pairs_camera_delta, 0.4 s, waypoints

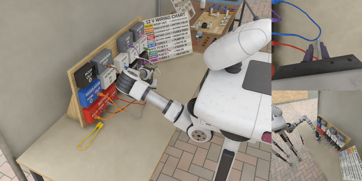R 84 2 1609, 10 46 88, 98 9 -16, 24. Base. Camera 1051, -4 -79 -61

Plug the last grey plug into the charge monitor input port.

position x=+2 y=+38 z=+30 rotation rx=+1.5 ry=+4.3 rz=+3.2 | base forward=+0 left=+0 turn_left=+0.0
